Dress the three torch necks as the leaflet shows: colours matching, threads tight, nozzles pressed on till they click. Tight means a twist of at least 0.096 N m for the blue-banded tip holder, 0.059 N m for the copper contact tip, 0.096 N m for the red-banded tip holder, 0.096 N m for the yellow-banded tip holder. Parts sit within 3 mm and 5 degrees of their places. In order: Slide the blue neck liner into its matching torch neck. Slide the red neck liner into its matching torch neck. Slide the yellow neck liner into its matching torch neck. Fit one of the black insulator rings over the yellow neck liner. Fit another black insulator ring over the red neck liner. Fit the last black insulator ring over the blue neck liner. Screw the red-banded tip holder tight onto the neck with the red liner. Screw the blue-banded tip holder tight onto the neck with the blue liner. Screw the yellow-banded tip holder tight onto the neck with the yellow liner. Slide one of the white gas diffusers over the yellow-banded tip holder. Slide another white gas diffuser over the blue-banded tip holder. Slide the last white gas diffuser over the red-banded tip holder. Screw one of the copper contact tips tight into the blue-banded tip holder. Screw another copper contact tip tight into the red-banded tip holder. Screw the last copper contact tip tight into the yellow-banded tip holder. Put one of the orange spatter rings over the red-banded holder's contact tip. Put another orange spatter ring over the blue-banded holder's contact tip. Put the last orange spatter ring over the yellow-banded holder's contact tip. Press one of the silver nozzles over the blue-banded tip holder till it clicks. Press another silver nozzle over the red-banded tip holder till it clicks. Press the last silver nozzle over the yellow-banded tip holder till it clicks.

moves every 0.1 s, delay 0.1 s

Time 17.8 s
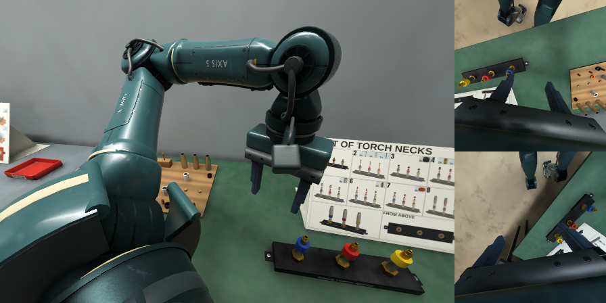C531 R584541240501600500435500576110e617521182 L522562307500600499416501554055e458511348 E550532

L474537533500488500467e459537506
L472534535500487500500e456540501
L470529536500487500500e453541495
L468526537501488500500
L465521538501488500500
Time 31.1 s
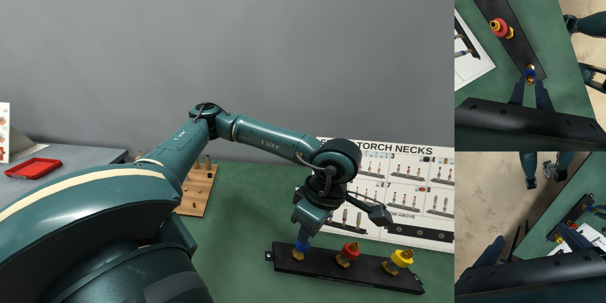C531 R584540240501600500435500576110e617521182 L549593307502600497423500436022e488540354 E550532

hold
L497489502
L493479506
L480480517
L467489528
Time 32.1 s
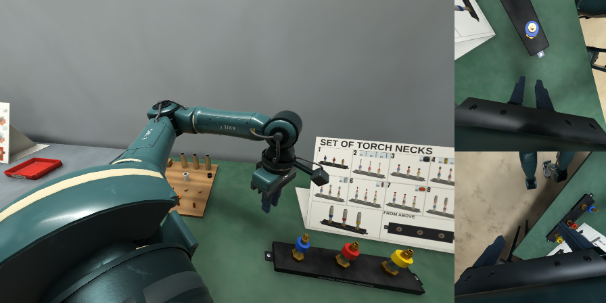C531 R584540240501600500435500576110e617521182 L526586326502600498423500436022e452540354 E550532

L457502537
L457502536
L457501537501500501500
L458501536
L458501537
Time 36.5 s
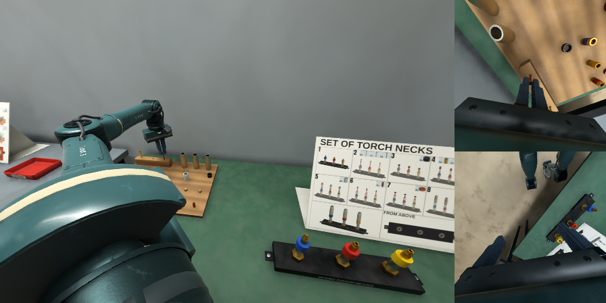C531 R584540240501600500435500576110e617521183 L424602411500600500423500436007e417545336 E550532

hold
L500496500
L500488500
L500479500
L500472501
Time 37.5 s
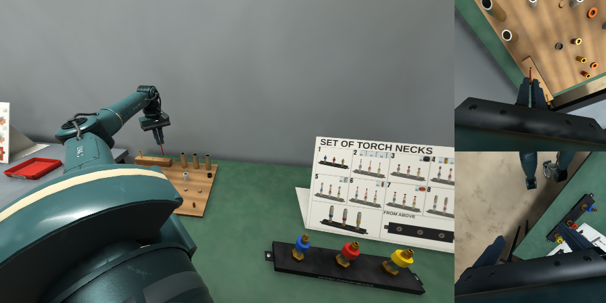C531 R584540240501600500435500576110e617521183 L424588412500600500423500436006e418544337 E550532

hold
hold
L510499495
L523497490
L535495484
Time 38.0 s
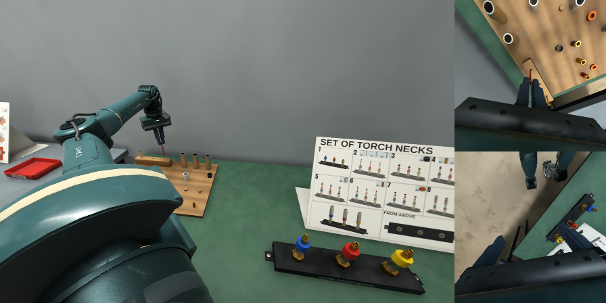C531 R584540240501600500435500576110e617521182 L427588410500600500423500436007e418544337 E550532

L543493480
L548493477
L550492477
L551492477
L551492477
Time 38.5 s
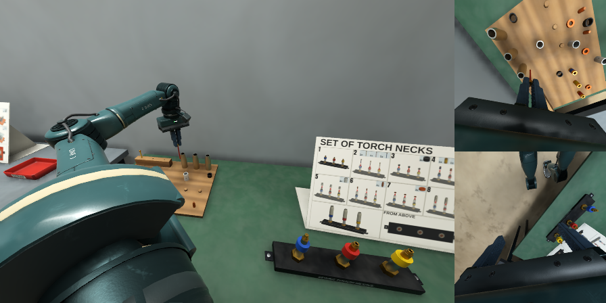C531 R584540240501600500435500576110e617521183 L450584400499600500423500436007e415544334 E550532

L551492476
L550492477
L549492477
L550493477
L550492477
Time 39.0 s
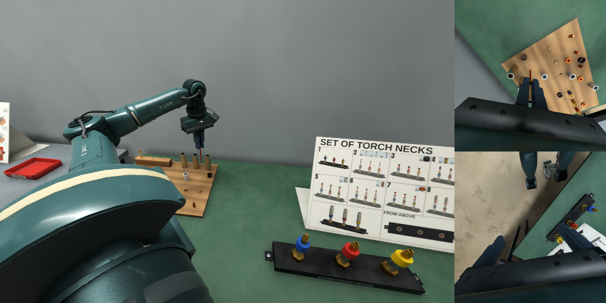C531 R584540240501600500435500576110e617521183 L477580388499600500423500436007e421544339 E550532

Re500500499 L550492477e524495516
L549492478500500499500e527492516
L550491478
L549493477
L550492477
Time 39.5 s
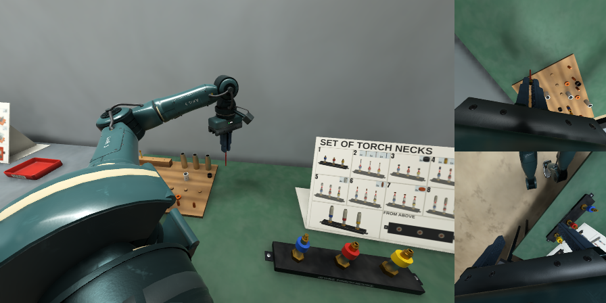C531 R584540240501600500435500576110e617521182 L503576376500600500423500436007e434541348 E550532

L549492478
L549492478
L549492477e542490509
L550492476e543488506
L548492475e544491504
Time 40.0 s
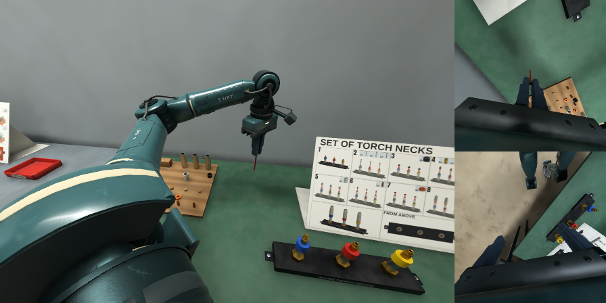C531 R584540240501600500435501576110e617520183 L532571363500600500423500436007e460536355 E550532

L547492473e545491501
L546492471
L545492469
L542491466
L539491463
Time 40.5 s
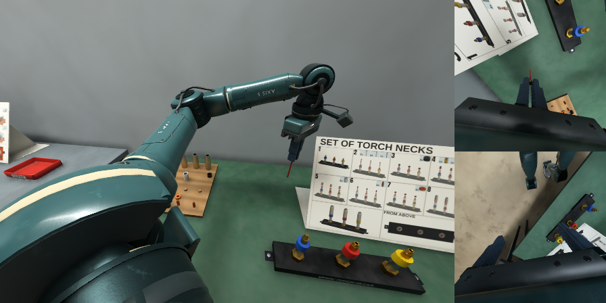C531 R584540240501600500435500576110e617520183 L554567349499600499423499436007e479532355 E550532

L534492459e534484488
L530493455e531481486
L524493452
L519494450
L517494448500500499500
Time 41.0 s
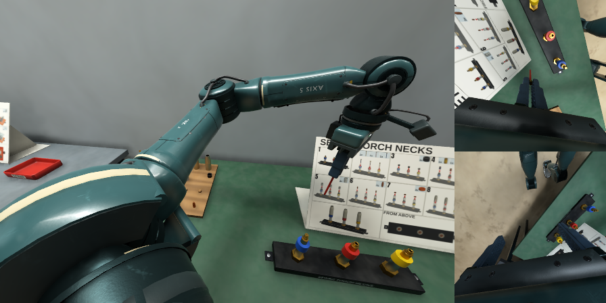C531 R584540240501600500435500576110e617521183 L570563326499600500423499436007e498525348 E550532

L515496449
L512502455
L509508465
L505513481
L502513494
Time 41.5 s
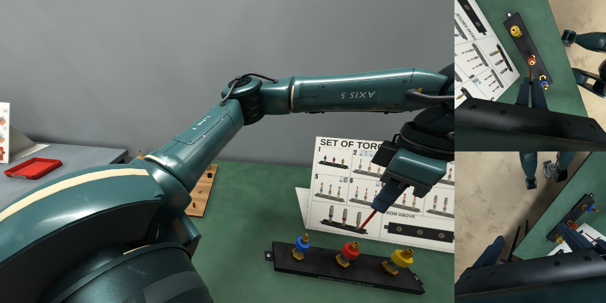C531 R584540240501600500435500576110e617521183 L576564303500600500423500436007e511523340 E550532

L500508500
L500503500
hold
L500500500
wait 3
L500503499
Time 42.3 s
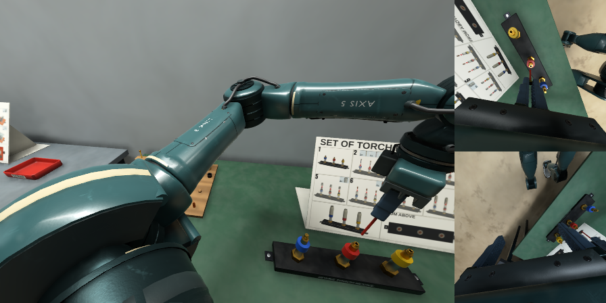C531 R584540240501600500435500576110e617521182 L577567303500600500423500436007e512525340 E550532

L501507499
L501510499
L500511499
L499511500
L499511500
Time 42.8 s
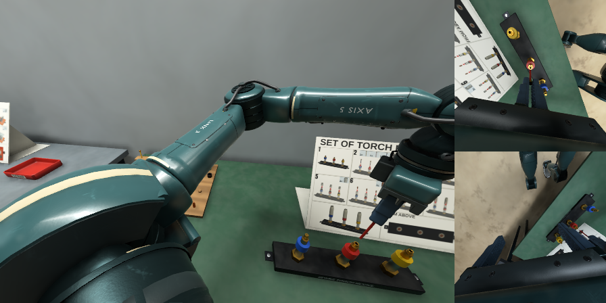C531 R584540240501600500435500576110e617521182 L577571302500600500423500436007e512526341 E550532

L500510500
L501508500
L500506500
L500504500
hold
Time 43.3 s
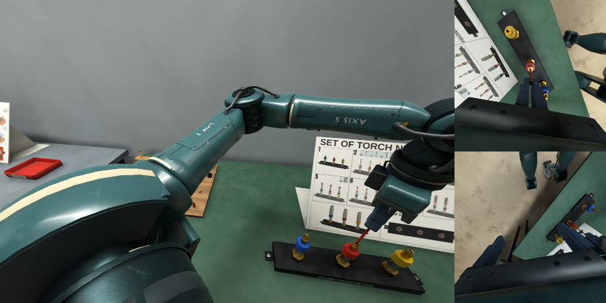C531 R584540240501600500435500576110e617521182 L577575302500600500423500436007e512529341 E550532

hold
hold
L500506500
L500512501499500500500
L499518501
L499521501498500500500e498508503
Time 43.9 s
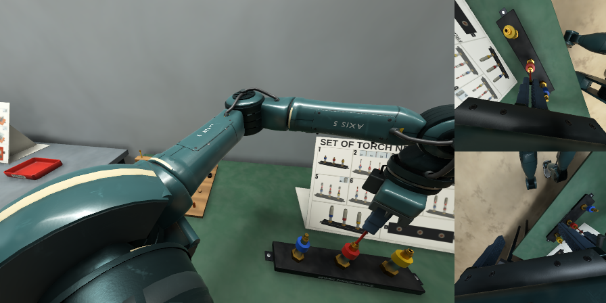C531 R584540240501600500435500576110e617521182 L577579303500600499423500436007e512531342 E550532

L500521500
L500519500
L500516500
L500514500
L500511500
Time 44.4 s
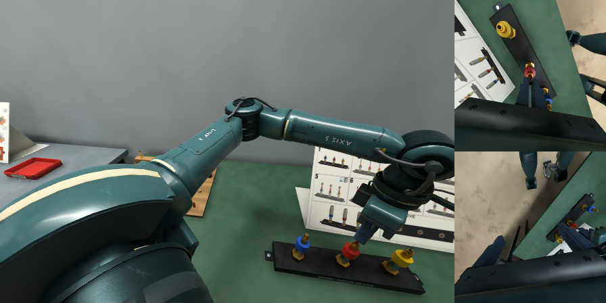C531 R584540240501600500435500576110e617520182 L577588303500600498423499436007e512534343 E550532

L500509500
L500506500
L500504500500500500515
L500502500
hold
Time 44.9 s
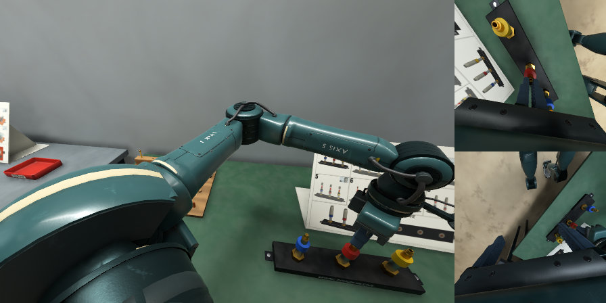C531 R584540240501600500435500576110e617520183 L577592303500600498423499436008e512537343 E550532

hold
hold
hold
L497489502501500501500
L491480506
L477480515502500501500
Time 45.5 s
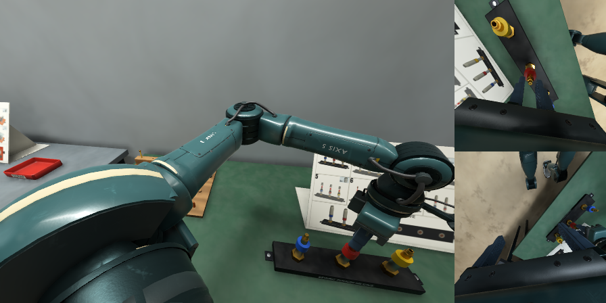C531 R584540240501600500435500576110e617521182 L576591303499600498423498436022e512536343 E550532

L462489523502500502500
L454496529
L451500530501500502500
L451501530502500502500
L450501530
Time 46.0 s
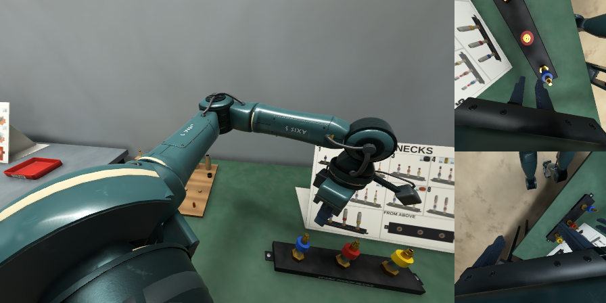C531 R584540240501600500435500576110e617521182 L555586316497600502423499436022e488534353 E550532

L450501530502500502500e445501509
L451501530
L452501531501500502500
L451501531502500502500
L451501530502500502500
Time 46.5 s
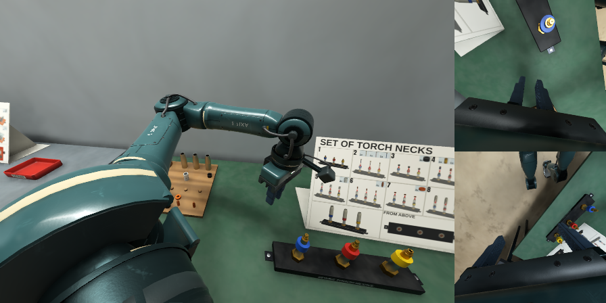C531 R584540240501600500435500576110e617521182 L529586332495600505424499436022e458537355 E550532

L451501530502500502500
L452501530502500502500
L452501530
L452501531502500502500
L452501531502500502500
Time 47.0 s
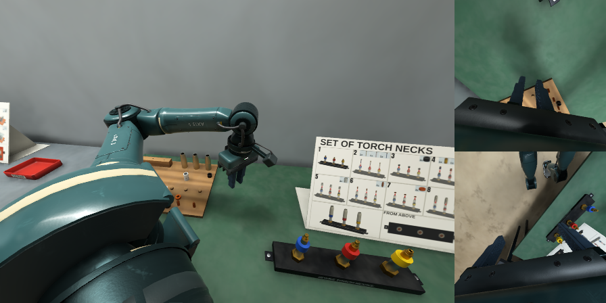C531 R584540240501600500435500576110e617521182 L506587347493599508423500436022e435541348 E550532

L452500531502500502500
L452500531502500502500
L452501531502500502500e469509471
L452501531502500502500e475512474
L452501531502500501500e479510476
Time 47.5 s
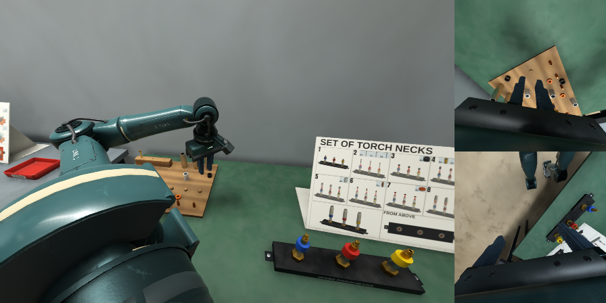C531 R584540240501600500435500576110e617521182 L480587363490599511423500436022e415546334 E550532

L452501531502500501500
L451501531502500501500
L453500530
L452501531501500501500e493504489
L452501531e495503492
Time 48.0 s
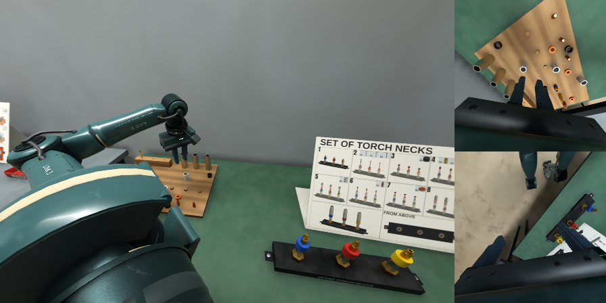C531 R584540240501600500435500576110e617521182 L454587379489599513424500436022e405549322 E550532

L452501531e497502495
L451500531e500500500
L452501531e502498504
L453501531501500501500e504497507
L453500531e507496512
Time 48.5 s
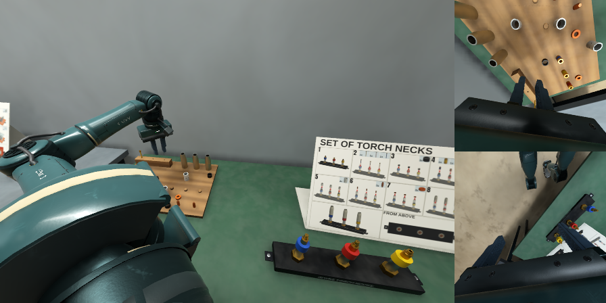C531 R584540240501600500435500576110e617521182 L428588394490599513424500436022e404550320 E550532

L452499532e510495516
L451500533e514494520
L453502532501500501500e518493524
L460506528
L468511522
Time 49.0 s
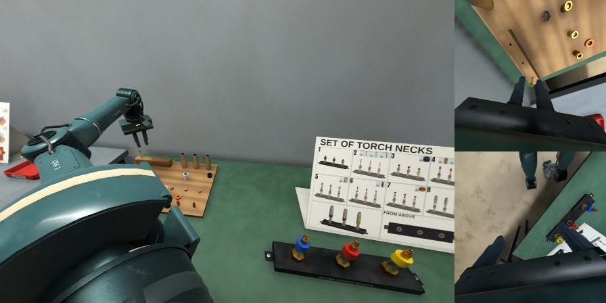C531 R584540240501600500435500576110e617521182 L403589410490599513424500436022e410547328 E550532

L481514513
L494514506
L501508502
L502503501500500501500
hold
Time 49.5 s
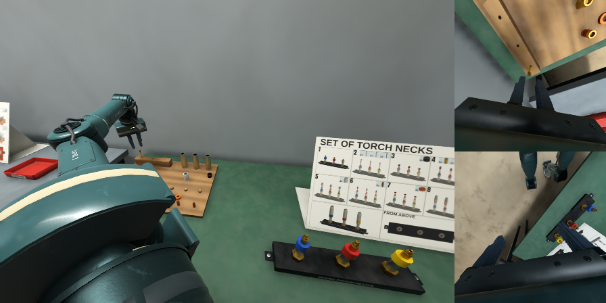C531 R584540240501600500435500576110e617521182 L394595415489598514424500436022e415546334 E550532

L501500501
hold
hold
hold
L502506501
L503512501
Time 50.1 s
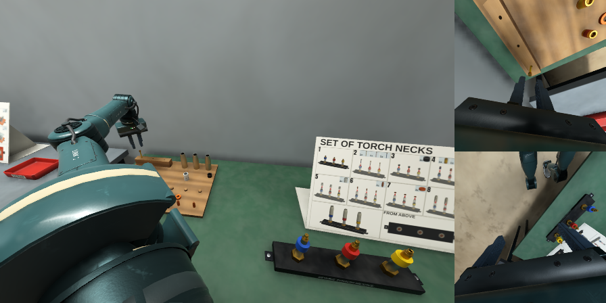C531 R584540240501600500435500576110e617521182 L394595416488598513424500435022e416546335 E550532

L502515500
L500513500
L499509500
L500506500
hold
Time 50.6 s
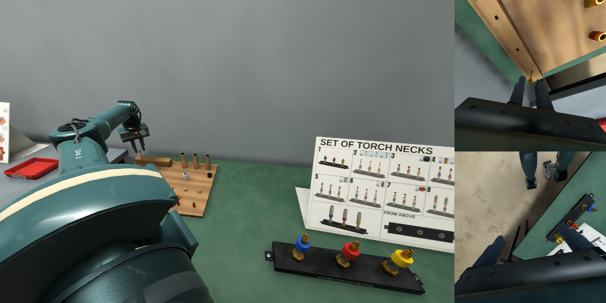C531 R584540240501600500435500576110e617521182 L395601416488598513424500435022e416546335 E550532

hold
hold
L500500500500500499478
hold
hold
hold
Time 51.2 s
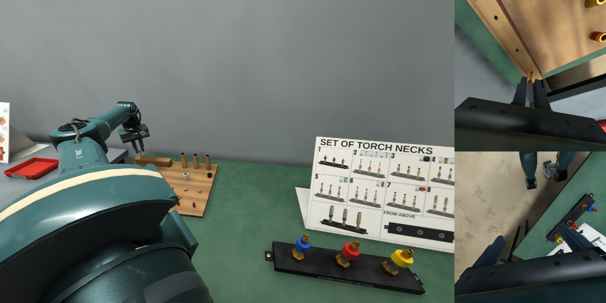C531 R584540240501600500435500576110e617521182 L395602416489598513424500435010e416546335 E550532

hold
hold
L501495500
L501487500
L500478501
L500472501
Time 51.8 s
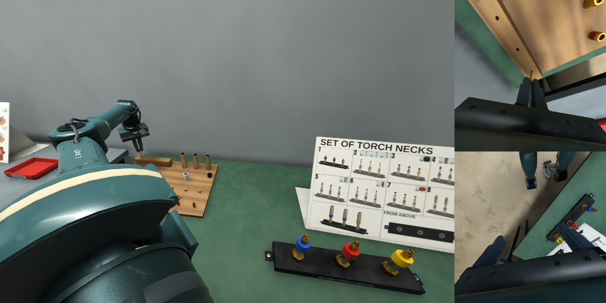C531 R584540240501600500435500576110e617521182 L395598416489599513424500436007e416546335 E550532

L500474500500500501500
L499480500
L499489500
hold
L500499500
